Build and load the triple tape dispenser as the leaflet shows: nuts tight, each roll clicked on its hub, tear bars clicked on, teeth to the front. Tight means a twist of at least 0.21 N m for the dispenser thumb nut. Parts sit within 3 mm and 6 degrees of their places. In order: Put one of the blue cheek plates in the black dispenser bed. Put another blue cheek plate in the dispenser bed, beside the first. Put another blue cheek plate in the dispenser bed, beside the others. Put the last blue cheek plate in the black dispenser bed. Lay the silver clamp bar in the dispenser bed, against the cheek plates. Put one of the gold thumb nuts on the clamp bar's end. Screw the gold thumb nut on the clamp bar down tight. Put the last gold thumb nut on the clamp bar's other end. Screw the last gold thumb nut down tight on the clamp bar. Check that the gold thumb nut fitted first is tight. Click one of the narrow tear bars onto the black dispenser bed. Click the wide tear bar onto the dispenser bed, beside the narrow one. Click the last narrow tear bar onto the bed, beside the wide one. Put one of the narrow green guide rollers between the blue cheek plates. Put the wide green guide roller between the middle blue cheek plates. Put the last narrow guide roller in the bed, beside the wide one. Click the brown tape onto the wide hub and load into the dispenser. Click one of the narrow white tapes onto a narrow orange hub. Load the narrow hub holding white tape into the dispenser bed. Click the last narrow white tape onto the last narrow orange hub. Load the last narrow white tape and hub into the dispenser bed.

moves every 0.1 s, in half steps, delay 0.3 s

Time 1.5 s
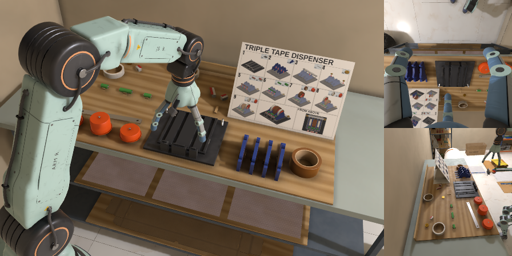C543 R498682451500600500431500572142t500418647i571541647m429541647e447589388

hold
B504502504
B514507514
B527514528
B538521541
B546525549
B550527553
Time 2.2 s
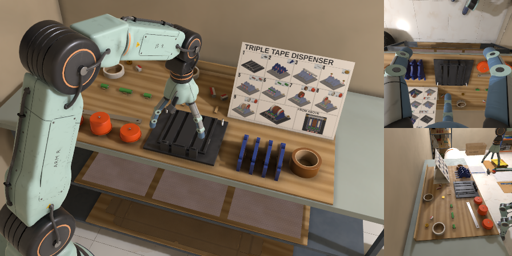C543 R496682456500600501429500570142t500418647i571541647m429541647e448589390

B551528554
B548527551
B540522543
B530516533
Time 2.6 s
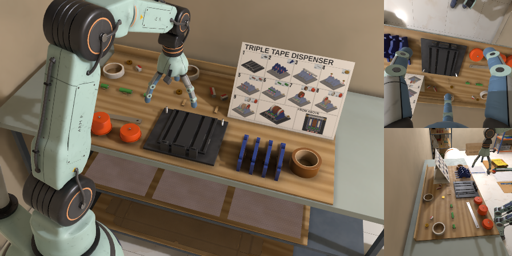C543 R489682488500600500419500559142t500418647i571541647m429541647e450589414

B517509519
hold
hold
B500500500
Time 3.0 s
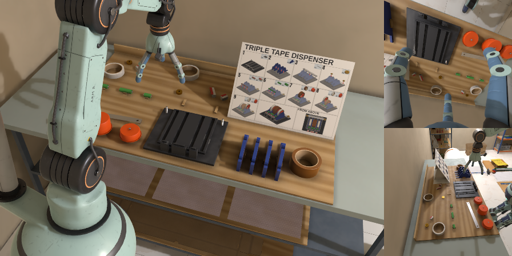C543 R478683513500600500413500549142t500418647i571541647m429541647e449589436

B502501503
B504502504
B505502504
B505503505
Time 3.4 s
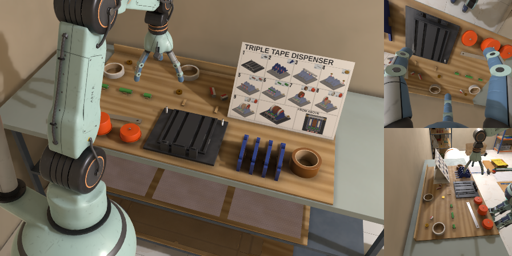C543 R478682513500600500412500548142t500418647i571541647m429541647e448589438

B506503506
B506503506
B507503507
B507504508
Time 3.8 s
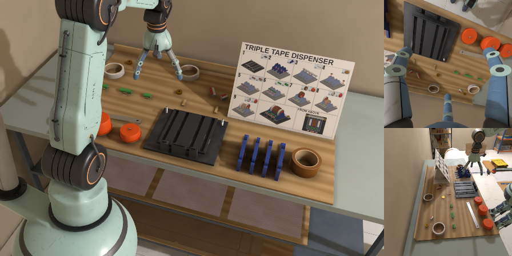C543 R476682516500600500412500547142t500418647i571541647m429541647e448589440

B508504508
B508504508
B509504509
B509505510
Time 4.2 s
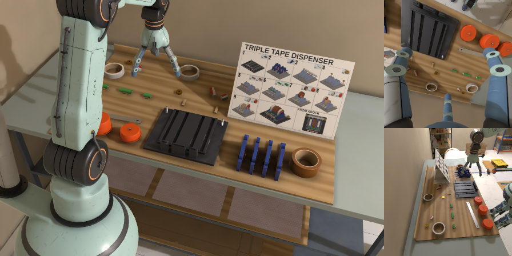C543 R474682521500600500411500545142t500418647i571541647m429541647e448589444

B509505510
B509505510
B510504510
B510504510
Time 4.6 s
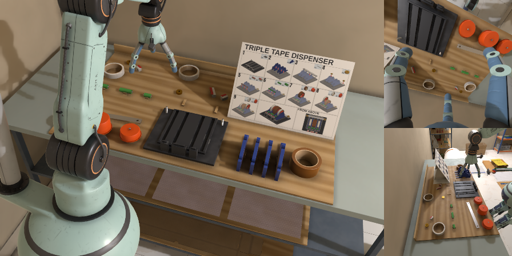C543 R471682526500600500409500542142t500418647i571541647m429541647e447589448

B509505510
B509505510
B509505509
B509505509
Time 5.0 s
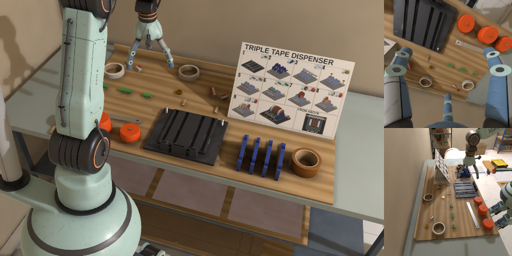C543 R468682532500600500408500540142t500418647i571541647m429541647e446589453

B509504509
B509504509
B508504508
B507504508
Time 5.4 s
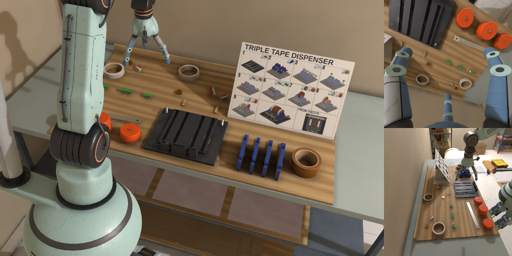C543 R464682537500600500407500537142t500418647i571541647m429541647e445589458

B506503507
B506503506
B506503506
B505502505
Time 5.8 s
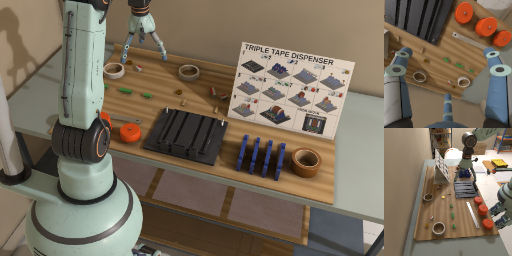C543 R461682542500600500406500535142t500418647i571541647m429541647e443589462

B504502504
B503502503
B502501503
hold
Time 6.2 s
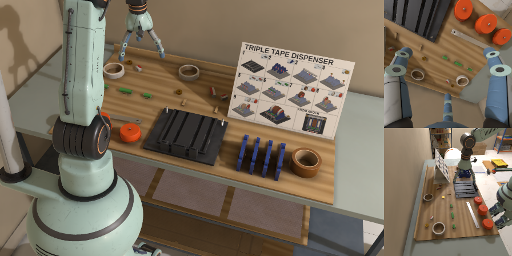C543 R459682545500600500406500533142t500418647i571541647m429541647e443589465

B501500501
hold
hold
hold
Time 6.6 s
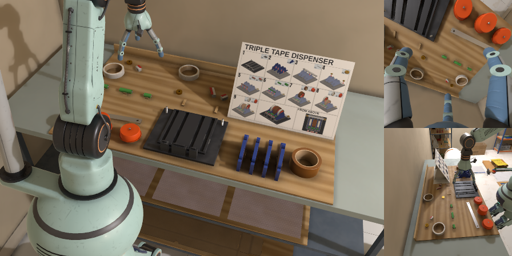C543 R458682546500600500405500532142t500418647i571541647m429541647e442589466

hold
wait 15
R511506487
R522514472
R533520459
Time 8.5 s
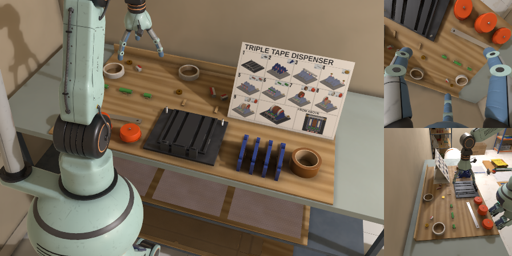C543 R458682546500600500405500532142t500418647i571541647m429541647e442589466

R540524450500498500500
R544526445
R544526445
R547528444
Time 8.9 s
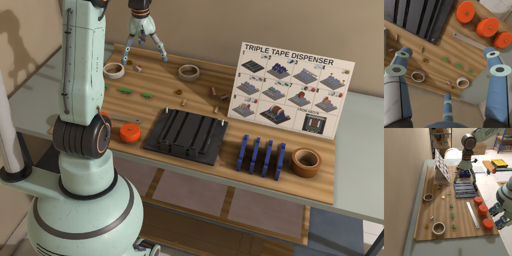C543 R463685540500600500405500532142t500418647i571541647m429541647e443588463

R549528443
R549528443499498497500
R547530442
R545530444
